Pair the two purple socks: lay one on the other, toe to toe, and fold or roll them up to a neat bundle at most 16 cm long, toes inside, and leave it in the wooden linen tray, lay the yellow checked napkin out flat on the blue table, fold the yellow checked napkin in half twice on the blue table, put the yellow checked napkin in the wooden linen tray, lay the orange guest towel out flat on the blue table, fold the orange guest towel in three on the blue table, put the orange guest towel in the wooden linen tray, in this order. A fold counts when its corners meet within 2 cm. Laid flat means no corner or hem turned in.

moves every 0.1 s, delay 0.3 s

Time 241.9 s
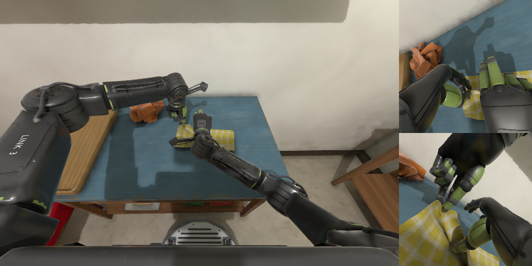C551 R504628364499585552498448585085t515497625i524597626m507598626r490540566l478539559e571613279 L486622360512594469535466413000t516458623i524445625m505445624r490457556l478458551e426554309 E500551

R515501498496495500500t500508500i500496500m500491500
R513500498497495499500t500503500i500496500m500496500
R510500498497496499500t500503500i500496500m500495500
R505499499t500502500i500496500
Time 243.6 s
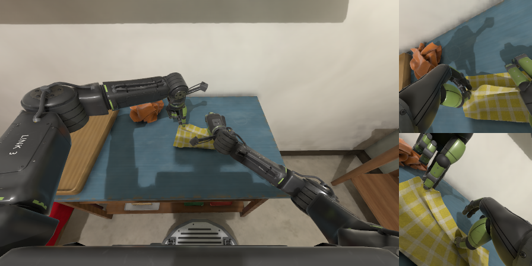C551 R518630361494590542488457590054t515511625i523581626m506580626r490540566l478539559e587609277 L485621360512594469535466413000t516458623i524445625m505445624r490457556l478458551e426554309 E500551

R514502496499500500500i500496500m500496500
R514501496498500500500t500504500
R514500496498500499500t499504500i500496500m500496500
R514500496498500499500t500504500
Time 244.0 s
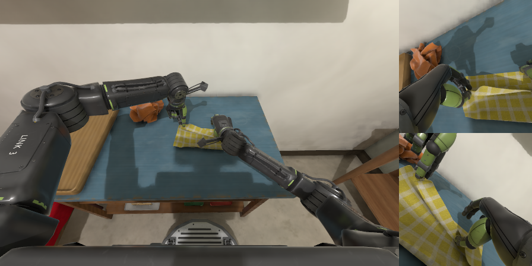C551 R525631359494591540487459590046t515515625i523577626m506576626r490540566l478539559e593608275 L485621360512594469535466413000t516458623i524445625m505445624r490457556l478458551e426554309 E500551

R514501496498500500500t500504499m500497499
R513500496497500500500t500502500i500498500m500498500
R512500497t500505500i500496500m500496500
R510500497498500500500t500504500i500497500m500498500
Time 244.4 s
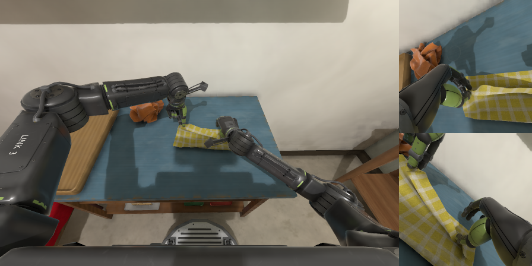C551 R530632358495592538487462592039t515519625i523574626m506573625r490540566l478539559e598607273 L485621360512594469535466413000t516458623i524445625m505445624r490457556l478458551e426554309 E500551

R508500497498500500500t500501500
Rt500504499i500497499m500498499
Rt500501500i500499500m500499500
hold
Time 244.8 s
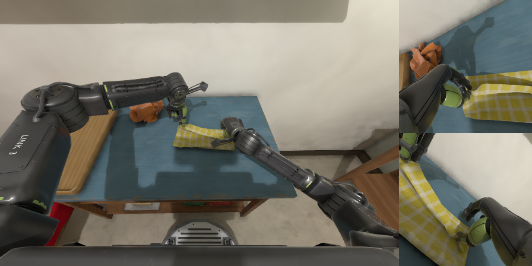C551 R535632357495594535487465593032t515523625i523570626m506570625r490540566l478539559e601605272 L485621360512594469535466413000t516458623i524445625m505445624r490457556l478458551e425554309 E500551

hold
hold
hold
hold
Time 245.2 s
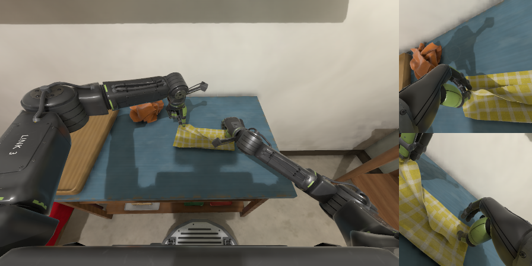C551 R535632357495594534487465593030t515524624i523569625m506569625r490540566l478539559e602605271 L485621360512594469535466413000t516458623i524445625m505445624r490457556l478458551e426554309 E500551

hold
hold
hold
R500497499496500499500t500498500i500502500m500503500
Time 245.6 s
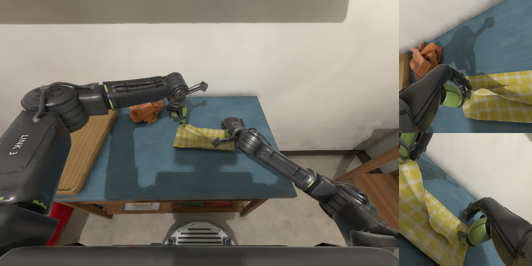C551 R535632357495594534487465593030t515524624i523569626m506569625r490540566l478539559e602605272 L485621360512594469535466413000t516458623i524445625m505445624r490457556l478458551e426554309 E500551

R500494499492501498500t500494500i500506500m500506500
R500493499490502498500t500493500i500507500m500507500
R500494498490503499500
R500496497491504499500t500493500i500507500m500507500e495493512
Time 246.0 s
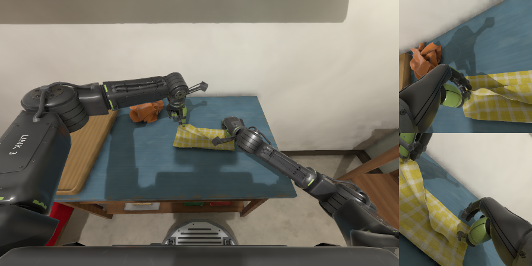C551 R535631357497596529487471595034t515522625i523572626m506572625r490540566l478539559e601603274 L485621360512594469535466413000t516458623i524445625m505445624r490457556l478458551e425554309 E500551

R500499495491504499500t500495500i500504500m500504500
R500501492490504500500t500491500i500509500m500509500
R500502490490505500500t500496500i500504500m500504500
R500503492491505499500t500490500i500510500m500510500
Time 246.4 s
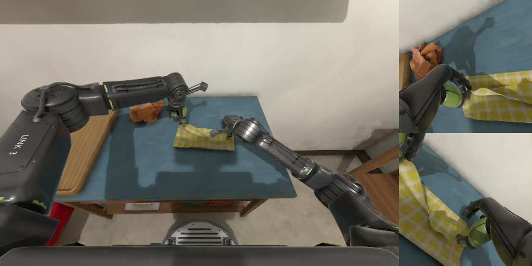C551 R535631355499599515492485599050t515514625i523580626m506580625r490540566l478539559e599601279 L485622360512594469535466413000t516458623i524445625m505445624r490457556l478458551e426554309 E500551

R500503495491504499500
R500504497
R500504498498501500500
R500505498
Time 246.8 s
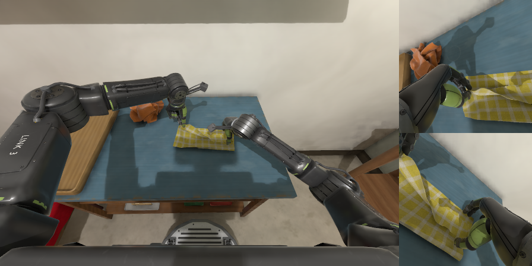C551 R535633352500600501499499600069t515505625i523590626m506589625r490540566l478539559e596601281 L485622360512594469535466413000t516458623i524445625m505445624r490457556l478458551e426554309 E500551

R500504499
R500504500
R500504500t500498500i500502500m500502500
R499502498
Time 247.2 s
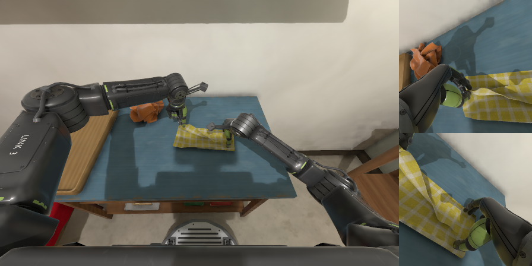C551 R535635351500600499500501600073t515503625i523591626m506591625r490540566l478539559e595602281 L485622360512594469535466413000t516458623i524445625m505445624r490457556l478458551e426554309 E500551

R499500497t500497500i500503500m500503500
R500499497
R500499497t500497500i500503500m500503500
hold
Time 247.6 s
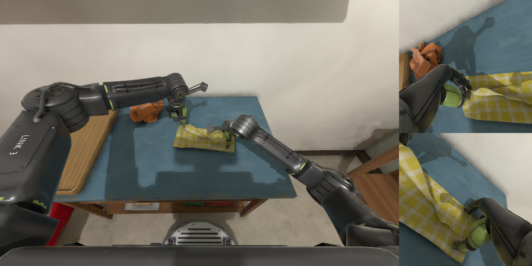C551 R535636351500600499500501600077t515501625i523593626m506593625r490540566l478539559e595602280 L485622360512594469535466413000t516458623i524445625m505445624r490457556l478458551e426554309 E500551

R500499498t500497500i500503500m500503500
R500499497
R500498497t500497500i500502500m500503500
hold
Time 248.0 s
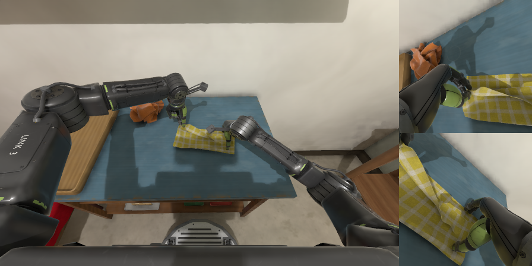C551 R535636350500600499500501600084t515497625i524597626m507596625r490540566l478539559e595603280 L485622360512594469535466413000t516458623i524445625m505445624r490457556l478458551e426554309 E500551

R500499498t500499500
hold
hold
hold
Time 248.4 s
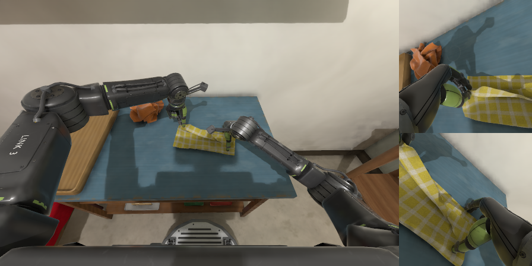C551 R536636350500600499500501600089t515495625i524599626m507599625r490540566l478539559e596603280 L485622360512594469535466413000t516458623i524445625m505445624r490457556l478458551e426554309 E500551

R501497498504502500500t500501500i500499500m500498500
R502496496507504500500t500504501
R503497494507505500500t500504500i500496500m500495500
R503498493505507500500i500496500m500495500
R502499494502507500500i500496500m500495500
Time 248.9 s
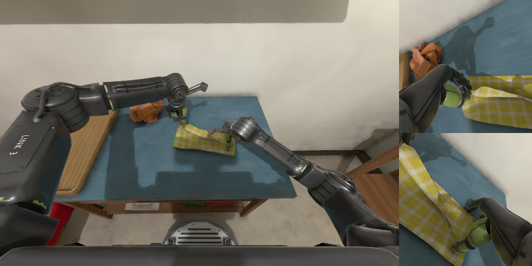C551 R536635349500600504503496600086t515496625i524598626m507598625r490540566l478539559e597603278 L485622360512594468535466413000t516458623i524445625m505445624r490457556l478458551e426554309 E500551

R501500495499507500500t500503500i500497500m500495500
R501500498496505500500i500497500
R501501500493503501500t500503500i500497500
R501501501492501501500t500503500i500497500
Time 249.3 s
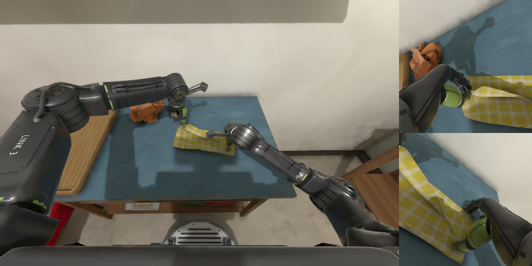C551 R537635347501600508511492599078t515499625i524593626m506592625r490540566l478539559e596605276 L485622360512594469535466413000t516458623i524445625m505445624r490457556l478458551e426554309 E500551

R500501500493500501500t499500500i500501500m500499500
Rt500506500i500498500m500495500r500500499l501500499
R499500499499500500500t500499500i500501500m500501500r500500501l501500500
R499500498m500499500
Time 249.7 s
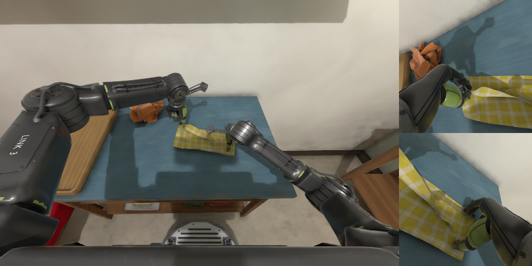C551 R538636347500600498515502599071t515503625i523590626m506590625r490540566l478539559e594605278 L485622360512594469535466413000t516458623i524445625m505445624r490457556l478458551e426554309 E500551

Rt500501500i500499500m500498500r500500501
R500500497t500501500i500499500m500499500r500500499
Rt500498500i500502500m500503501r500500499
R500500497t500495500i500504500m500506501
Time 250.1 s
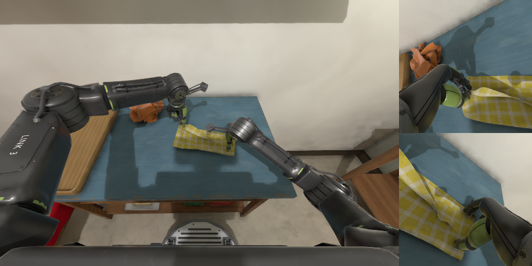C551 R537636347499600497515503599071t515503625i523590626m506588625r490540566l479539559e594605279 L485622360512594469535466413000t516458623i524445625m505445624r490457556l478458551e426554309 E500551

R500500497t500494499i500505499m500508500
Ri500503500m500508500
R499500498t500496500i500503500m500509500
R499500498i500502500m500507500
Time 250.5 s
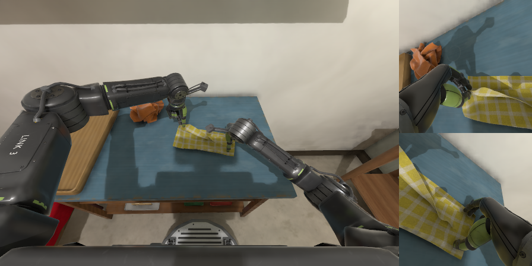C551 R537636346499600497515503599076t515501625i523593626m506591625r490540566l479539559e594605278 L485622360512594469535466413000t516458623i524445625m505445624r490457556l478458551e426554309 E500551

R499500497500500500500t500498500i500502500m500507500
Rt500499500i500502500
R500500498
R500500498m500501500
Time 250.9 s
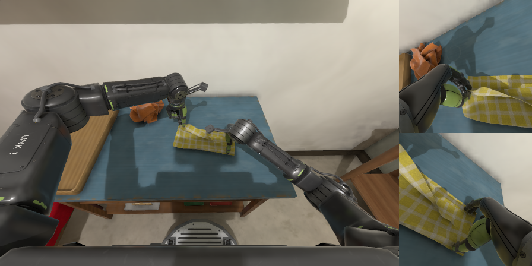C551 R537636346500600497515503599086t515497625i524596625m506599625r490540566l479539559e594605278 L485622360512594469535466413000t516458623i524445625m505445624r490457556l478458551e426554309 E500551

hold
Rm500499500
Rm500498500
Rm500497500
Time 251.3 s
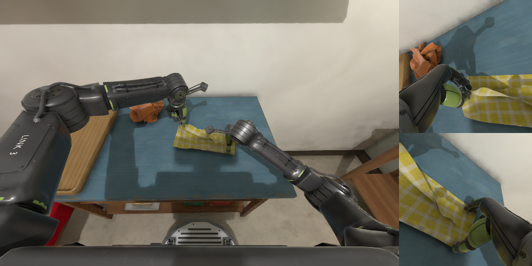C551 R537636345500600497515503599089t515496625i524598625m507602625r490540566l479539559e594605278 L485622360512594469535466413000t516458623i524445625m505445624r490457556l478458551e426554309 E500551

R500499500498500500500 L499501501
R500498500495500501500m500499501e499495507 L499503503499501499500
R500497501493500501500t500505501i500498501m500497501 L499505504498501499500
R500497501493500501500t500503500i500497500m500494501 L499506506
R500498502493500501500t500504500i500498500m500497500 L499507506499501500500
R501498502493500501500t500501499i500498499m500495500 L499507506499502500500
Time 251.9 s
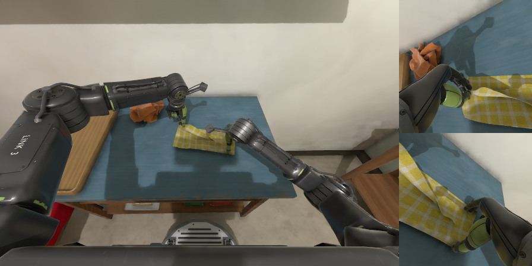C551 R537636345499600492515508598087t515496625i524598626m507600625r490540566l479539559e594604280 L485623361513593467534464413000t516458623i524445625m505445624r490457556l478458551e426555310 E500551

R501499502495500501500i500501500m500498500 L499506505499502499500
R500499502496500501500t500506501i500497501m499495501r500500499l500500499 L499506504
R500500502t500502500i500499500m499498501r500500501l499500500 L499507504499501499500
R500500503498500500500t500507501i500496500m500496501r500500499l500500499 L499507504499502500500
